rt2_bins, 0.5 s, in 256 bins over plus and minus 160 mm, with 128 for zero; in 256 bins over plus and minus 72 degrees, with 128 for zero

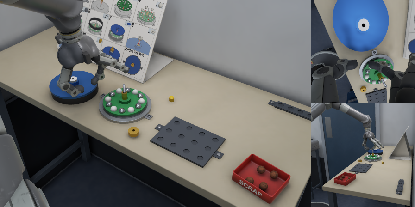R 573 382 66, 13 -4 -99, 96 -25 14, 28, tips 0 -27 158, 30 124 157, 0 24 161, -30 124 157. Camera -36 -309 701, 64 46 -61, 58 -81 0

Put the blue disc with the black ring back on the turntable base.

0 125 147 132 129 132 213 209 128 128 128 128 128 128 128 128 128 128 128 128
